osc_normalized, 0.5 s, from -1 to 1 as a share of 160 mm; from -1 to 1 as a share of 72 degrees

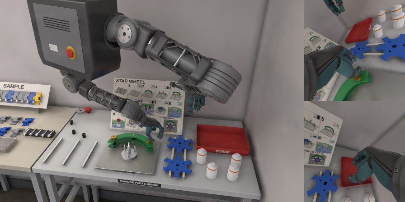R 383 -322 213, 0 0 -100, 100 0 0, 40, tips 15 19 125, 24 74 125, 6 74 125, -10 40 66. L 233 -185 69, 2 -1 -100, -93 37 -3, 29, tips 28 -38 120, 24 -83 125, 6 -82 125, -10 -40 66. Base. Camera -622 -822 860, 70 53 -48, 60 -80 0

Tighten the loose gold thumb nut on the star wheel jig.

[0.000, 0.000, 0.000, 0.000, 0.000, 0.000, 0.17, 0.000, 0.000, 0.000, 0.000, 0.000, 0.000, 0.000, 0.000, 0.000, 0.000, 0.000, 0.000, 0.000, 0.004, 0.001, 0.001, 0.005, 0.004, -0.22, -0.020, -0.030, 0.000, 0.000, 0.000, 0.000, 0.000, 0.000, 0.000, 0.000, 0.000, 0.000, -0.002, 0.002, 0.000]
